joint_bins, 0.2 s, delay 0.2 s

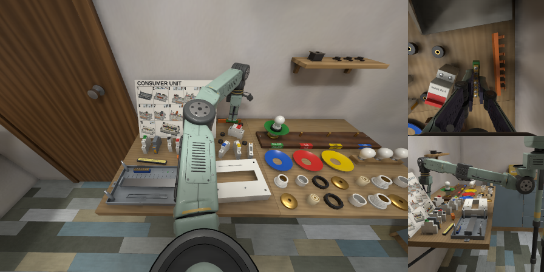R joints -9 103 96 44 77 95 64, 890 -162 75, 0 0 -100, 99 -17 0, 7. Torso joints 580. Base. Head 0 42. Camera 239 0 517, 74 0 -67, 0 -100 0

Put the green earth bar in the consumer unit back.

113 135 122 157 123 129 114 0 128 128 128 128 128 128
